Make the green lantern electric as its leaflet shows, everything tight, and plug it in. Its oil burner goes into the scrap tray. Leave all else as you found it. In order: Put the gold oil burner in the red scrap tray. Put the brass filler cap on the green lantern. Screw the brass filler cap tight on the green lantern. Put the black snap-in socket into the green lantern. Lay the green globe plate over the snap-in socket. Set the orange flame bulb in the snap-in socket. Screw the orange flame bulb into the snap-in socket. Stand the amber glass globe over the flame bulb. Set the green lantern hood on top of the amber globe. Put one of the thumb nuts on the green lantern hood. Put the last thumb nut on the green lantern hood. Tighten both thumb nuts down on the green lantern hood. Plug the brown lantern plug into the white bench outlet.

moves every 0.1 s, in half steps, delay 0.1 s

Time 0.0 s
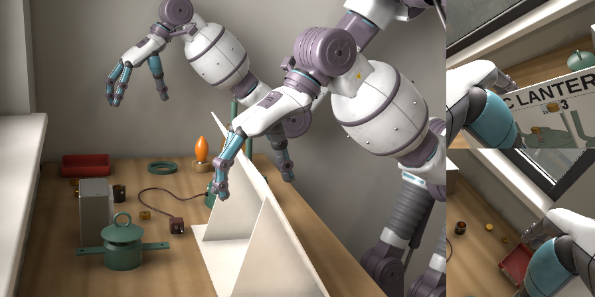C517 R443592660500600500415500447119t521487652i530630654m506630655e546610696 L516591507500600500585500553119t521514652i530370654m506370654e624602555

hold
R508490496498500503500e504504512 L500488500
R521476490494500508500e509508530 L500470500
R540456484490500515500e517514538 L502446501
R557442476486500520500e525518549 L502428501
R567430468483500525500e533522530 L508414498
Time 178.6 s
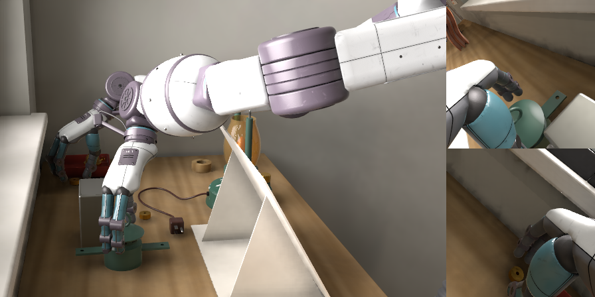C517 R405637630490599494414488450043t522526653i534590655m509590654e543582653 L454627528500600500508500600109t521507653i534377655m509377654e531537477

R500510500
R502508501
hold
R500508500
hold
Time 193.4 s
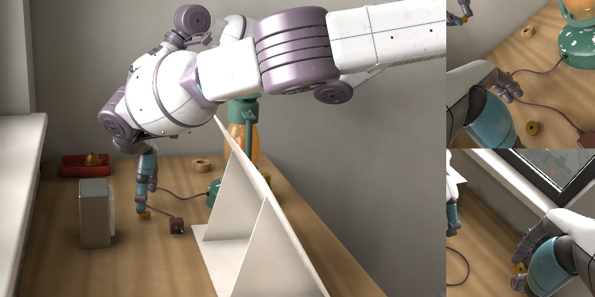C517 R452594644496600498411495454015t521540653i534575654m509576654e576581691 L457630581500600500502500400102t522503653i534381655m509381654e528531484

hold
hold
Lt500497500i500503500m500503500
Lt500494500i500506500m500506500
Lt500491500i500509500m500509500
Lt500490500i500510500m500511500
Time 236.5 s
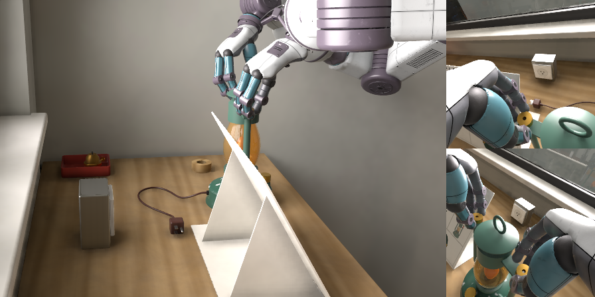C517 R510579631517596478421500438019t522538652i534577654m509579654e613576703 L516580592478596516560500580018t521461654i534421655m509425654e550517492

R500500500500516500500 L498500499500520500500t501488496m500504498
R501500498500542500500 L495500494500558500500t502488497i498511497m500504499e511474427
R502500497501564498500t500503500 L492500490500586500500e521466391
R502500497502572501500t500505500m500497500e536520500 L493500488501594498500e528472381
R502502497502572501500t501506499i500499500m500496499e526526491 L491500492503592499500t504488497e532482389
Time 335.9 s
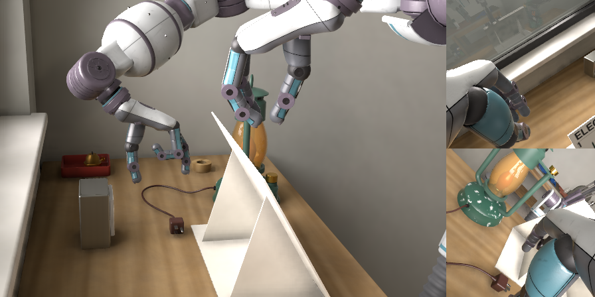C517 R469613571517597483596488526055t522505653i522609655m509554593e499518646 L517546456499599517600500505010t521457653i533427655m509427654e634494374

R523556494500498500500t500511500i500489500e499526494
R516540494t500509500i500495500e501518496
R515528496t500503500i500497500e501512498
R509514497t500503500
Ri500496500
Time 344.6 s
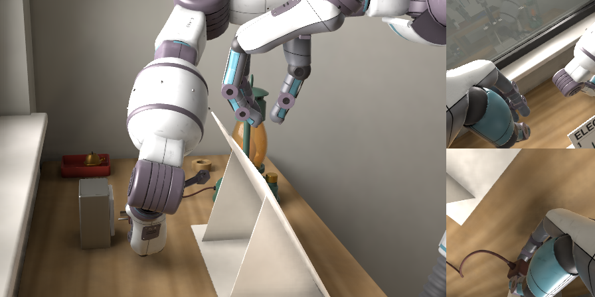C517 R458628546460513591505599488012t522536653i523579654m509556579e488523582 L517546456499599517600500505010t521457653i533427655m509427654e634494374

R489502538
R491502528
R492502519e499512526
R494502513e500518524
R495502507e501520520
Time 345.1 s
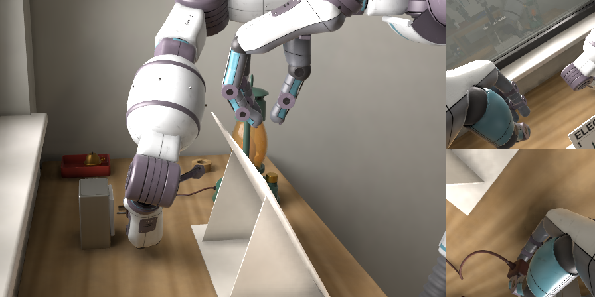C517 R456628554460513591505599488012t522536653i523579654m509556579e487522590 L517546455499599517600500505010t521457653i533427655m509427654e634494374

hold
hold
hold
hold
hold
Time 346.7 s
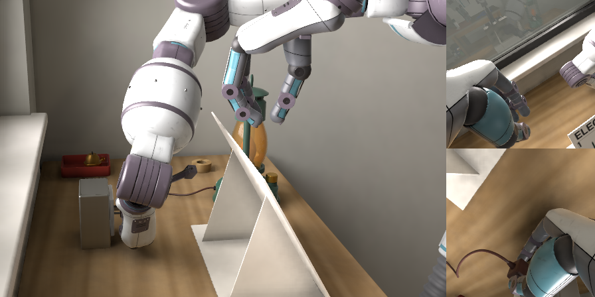C517 R452629554460513591505599488012t523536653i523580654m509556579e488525591 L517546456499599517600500505010t521457653i533427655m509427654e634494374

hold
hold
R487500498
R478500497
R475498495
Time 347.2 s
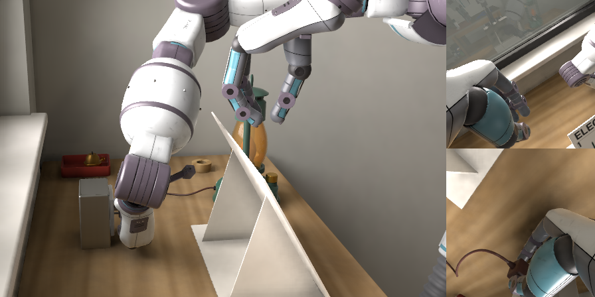C517 R451629554460513591505599489011t523536653i523580654m509556579e488525591 L517546456499599517600500505010t521457653i533427655m509427654e634494374

R473498494
R467498495
R466500494
R471500497
R472500498
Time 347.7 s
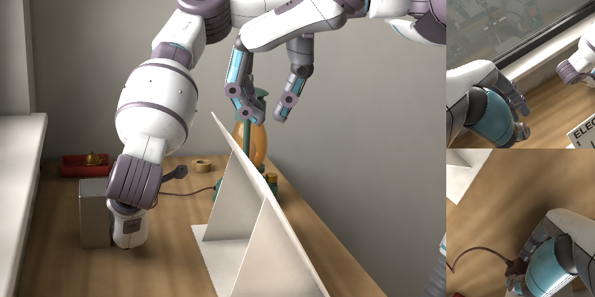C517 R449628553459513590507599489011t528536653i523580654m509555579e488527589 L518546456498599517600501505010t521457653i533427655m509427654e634494374

hold
hold
hold
hold
R488500504t496519494i503481494
R498500506t498507498i501493498
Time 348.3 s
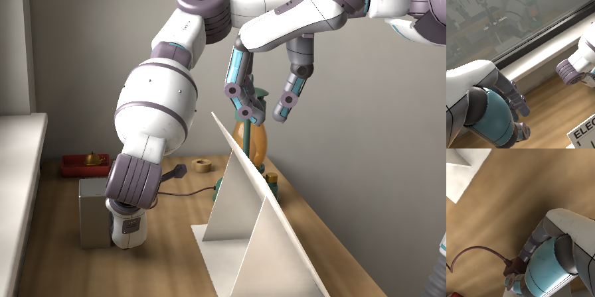C517 R448628553459513590507599489011t529536653i523580654m509556579e488527589 L518546456498599517600501505010t521457653i533427655m509427654e634494374

R500502507t500499500i500500499
R501502506i500501500
R506500509t501500500
R514500512t500500499e499494504
R520502514t501498500i500502500
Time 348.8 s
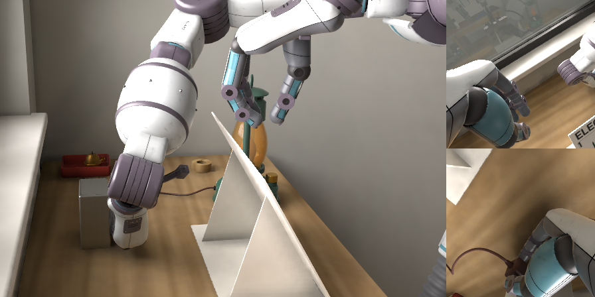C517 R449628553459513590505599488015t529533653i523582655m509556579e488526590 L517547455499599517600500505010t521457653i533427655m509427654e634494374

R520500509t498494500i499506500m500499504
Rt495494501i499507500m500500507
Rt494496500i499504500m500500507
Rt495499500m499500508
R500500500m499499506
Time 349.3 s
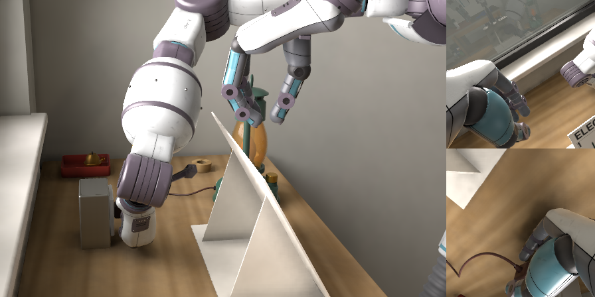C517 R452629555459513590505599488024t524527653i522589655m509555586e488525592 L517546456499599517600500505010t521457653i533427655m509427654e634494375

Rt498500500m500499505
Rt499504500i501496500m500500503
Rt499505500i500495500
Ri501495500
Rt500504500i501495500
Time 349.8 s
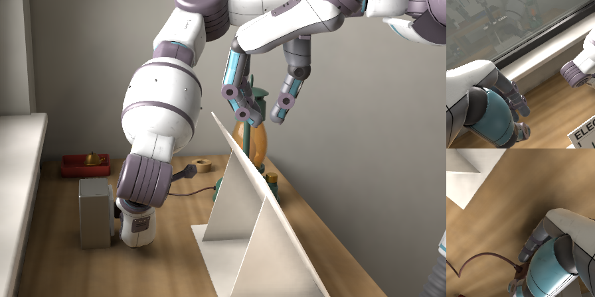C517 R452629555460513591505599488018t521531653i523585655m508554592e488525592 L517546456499599517600500505010t521457653i533427655m509427654e634494374

R500500500t500504500i501495500
Rt500504500i500495500
Rt500500499i500499500
Rt501513496i502487496m500500498
Rt502527491i504474490m500499496
Rt504537486i506465485
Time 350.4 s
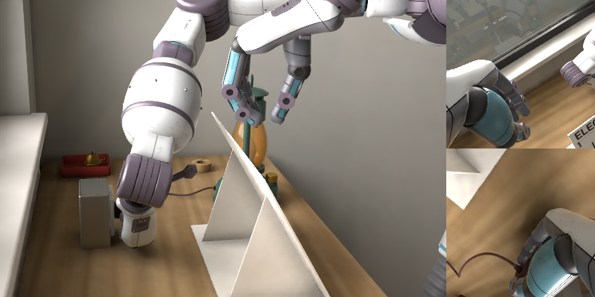C517 R452629555460513591505599488012t522535653i524579654m508554591e488525592 L517546456499599517600500505010t521457653i533427655m509427654e634494374

Rm500500496
Rm500500496
Rt504533488i505469487m500500496
Rt503526492i503475491m500500496
Rt504530490i503474490m500500496
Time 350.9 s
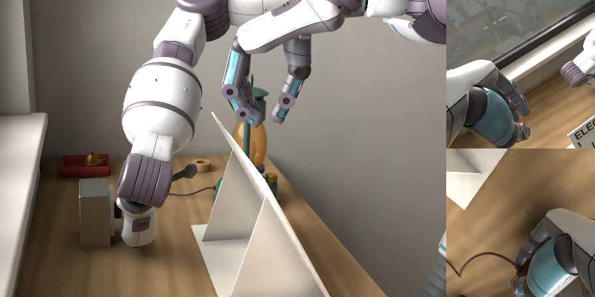C517 R453628555460513591505599489006t520537652i526572653m508554585e488525592 L517546456499599517600500505010t521457653i533427655m509427654e634494375

R497502498t505534487i503472487m500500496
R489502495i505472487m500500497
R486504495t505536486i503469485m500501498
R480502494m500501498
R472502491
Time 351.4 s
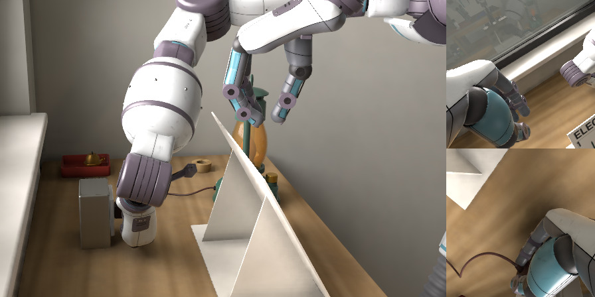C517 R453628555460513591506599488006t521537652i526573653m508555580e488525592 L517546456499599517600500505010t521457653i533427655m509427654e634494375

hold
R477502494
hold
hold
hold
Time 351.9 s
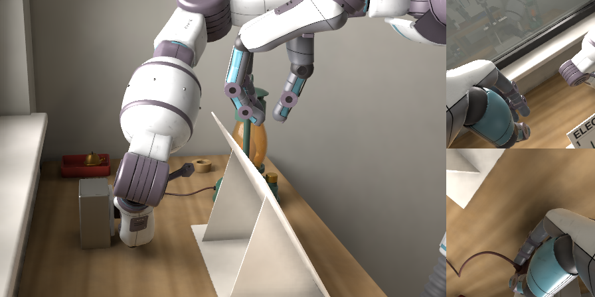C517 R452628555460513591506599488006t523538653i528573654m509555579e488526591 L518546456498599517600501505010t521457653i533427655m509427654e634494375

R475504495
R471504493
R468502493
R467502492
hold
hold
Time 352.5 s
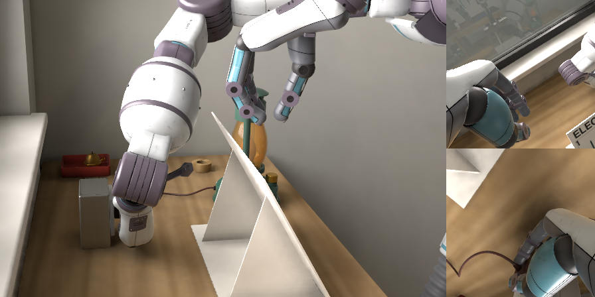C517 R452628555461513591507599488006t524538653i529573654m509555579e488526591 L518546456498599517600501505010t521457653i533427655m509427654e634494375

hold
R479504495t501519494i500483493
R489504498t499500500i500499500
R500504500t500499500i500501500
R506504502
R506502502t500500499i499502500
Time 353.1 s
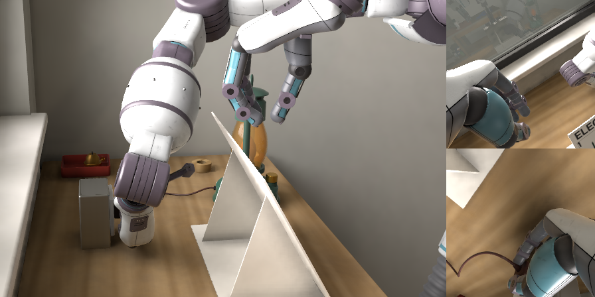C517 R452628555460513591506599488008t524535653i530572654m509555579e488526592 L517546455499599517600500505010t521457653i533427655m509427654e634494374

Ri500503500
Rt501497500i500508501m500500501
Rt499493500i496514501m500499507
R494502498t499492500m500498509
R488500497t498495500i495507500m500499509e498496492
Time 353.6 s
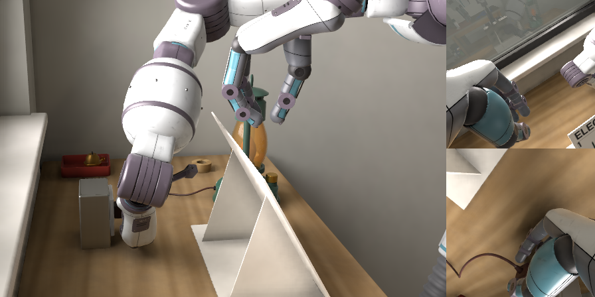C517 R453629555459513591505599488019t523530653i527584654m509554583e488526592 L517546456499599517600500505010t521457653i533427655m509427654e634494374

R486500495i497503500m500501507e500494490
R486498495i498501500
Rt500501500m500501503
Ri499500500
hold
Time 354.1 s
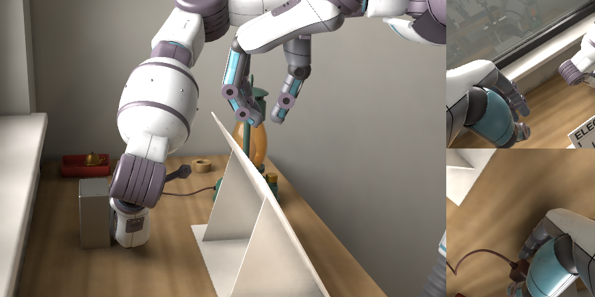C517 R450629554460513591505599488024t522527653i523588654m509554592e488525591 L517546456499599517600500505010t521457653i533427655m509427654e634494374

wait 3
Rt499502500i500498500
Rt499505500i500494500
Rt500508500i501491500
Rt500499500i500499500
Rt501506499i501494499m500500499
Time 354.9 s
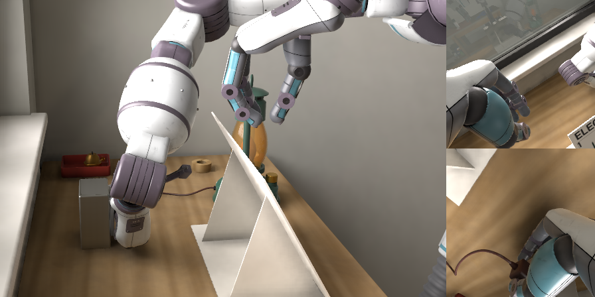C517 R450629554460513591505599488015t521533653i523582655m509554593e488525591 L517546456499599517600500505010t521457653i533427655m509427654e634494374

Rt501516496i502485495m500500496
Rt502527493i504475492
Rt502525493i504476492m500500496
R500500500i504476492m500500496
Rm500500496
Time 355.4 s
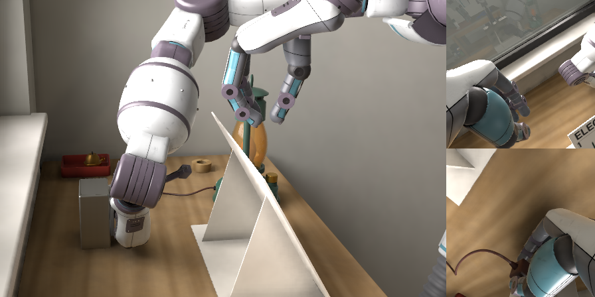C517 R450628554459513591505599488011t522536652i523580654m509555588e488525591 L517546456499599517600500505010t521457653i533427655m509427654e634494374

Rm500500496
Rm500500496
hold
Rm500500496
R504500501
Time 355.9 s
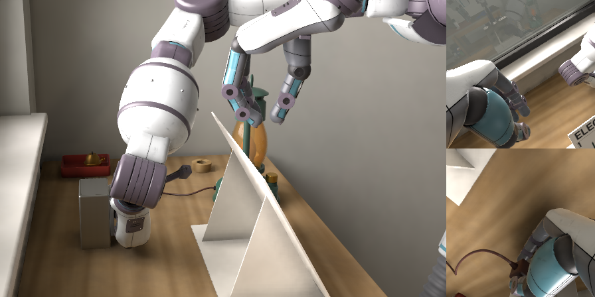C517 R450629554459512591505599489011t522536652i523580654m509555582e488525590 L517546456499599517600500505010t521457653i533427655m509427654e634494374

R508500503
Rm500501499
hold
hold
R503502499t503519495i503482495
R498502499t501506499i501494499
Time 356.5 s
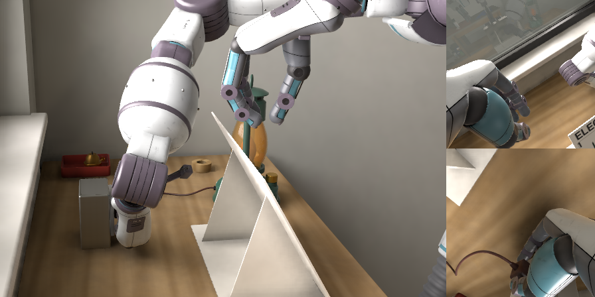C517 R450628555459512591505599488012t520536652i523580654m509556579e488525591 L517547455499599517600500505010t521457653i533427655m509427654e634494374

Rt500499500i500501500
R499500497
R502500489i500501500
R507500478t500500499i500501500
R514498466t500498500i500503500
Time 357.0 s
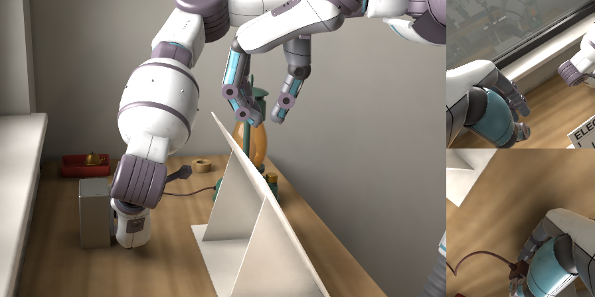C517 R450629553460513591505599488015t521533653i523582654m509556579e488526590 L517546456499599517600500505010t521457653i533427655m509427654e634494374

R518492456t500493500i499507500m500499504
R518474449t501492500i499507500m500500507
R516454448t501495500m500500507e501476467
R512434447m500500507e500462468
R506422448i500501500m500499506e499456473
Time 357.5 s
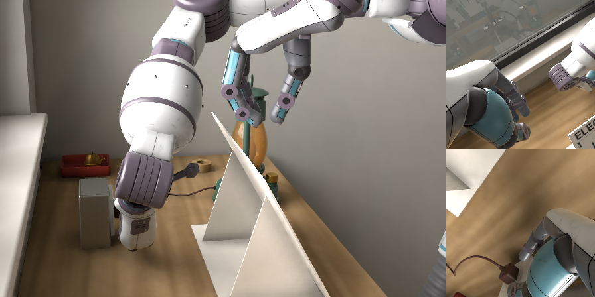C517 R454622542459513590505599488026t521526653i522590654m509555586e488525583 L517546456499599517600500505010t521457653i533427655m509427654e634494374

R508426452m500499505e499462477
R508432460m500500503e499466480
R507448468m500500502e501474484
R503462478e502480487
R502484489
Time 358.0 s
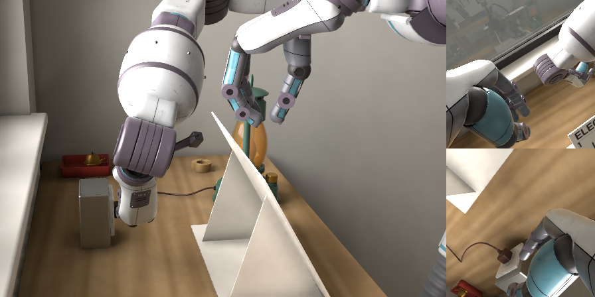C517 R456605531459513590505599488026t521525653i522590654m509554592e488515578 L517546456499599517600500505010t521457653i533427655m509427654e634494374

hold
hold
hold
R500498500
R500498500
R500498500
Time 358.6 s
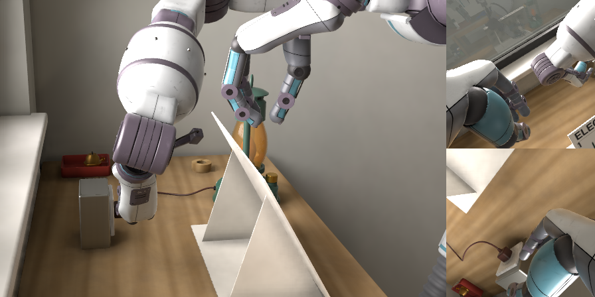C517 R456604530460513591505599488026t521526653i522590654m509554593e488514577 L517546456499599517600500505010t521457653i533427655m509427654e634494375

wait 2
Lt500504500i500496500m500496500
Lt500508500i500493500m500493500
Lt500510500i500490500m500490500
Lt500511500i500489500m500490500
Lt500511500i500489500m500489500
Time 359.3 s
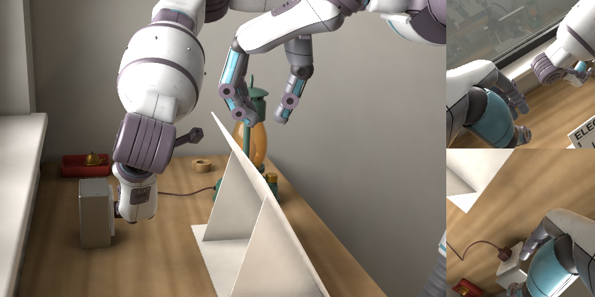C517 R456604530460513591505599488026t521526653i522590654m509554593e488514577 L517546456499599517600500505024t521464653i533420654m509420654e634494374

Lt500511500i500489500m500489500
Lt500510500i500491500m500491500
hold
hold
hold
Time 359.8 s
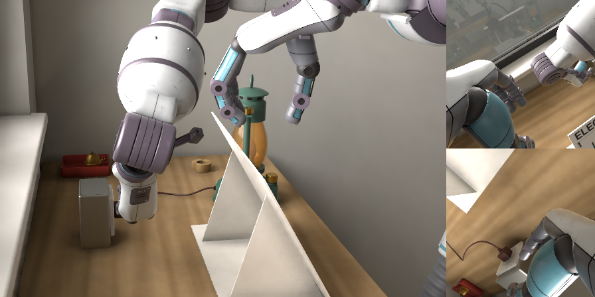C517 R456604530460513591505599488026t521526653i522590654m509554593e488514577 L517546456499599517600500505055t521479653i533404655m509405654e634494374

hold
hold
hold
hold
hold
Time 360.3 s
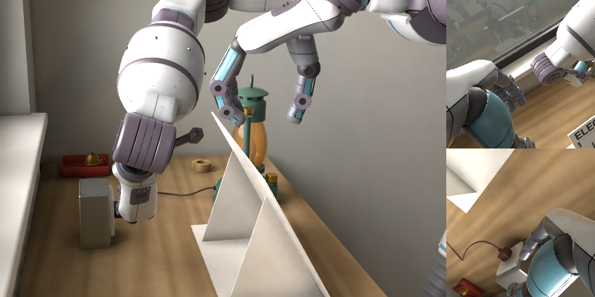C517 R456604530460513591505599488026t521526653i522590654m509554593e488514577 L517546456499599517600500505056t521480653i533404654m509404654e634494374

hold
hold
hold
hold
hold
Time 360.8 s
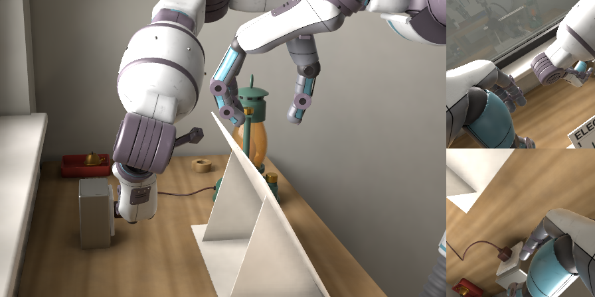C517 R456604530460513591505599488026t521526653i522590654m509554593e488514577 L517546456499599517600500505056t521480653i533404654m509404654e634494374

done
